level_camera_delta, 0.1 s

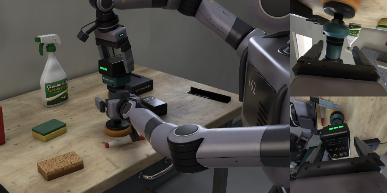R -83 385 1207, 18 97 17, -72 1 70, 94. L -96 496 1186, -36 18 91, -93 -1 -37, 94. Camera 616, 0 38 93, 100 0 0

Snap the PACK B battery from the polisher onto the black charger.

R499500500500500500500 L500500500
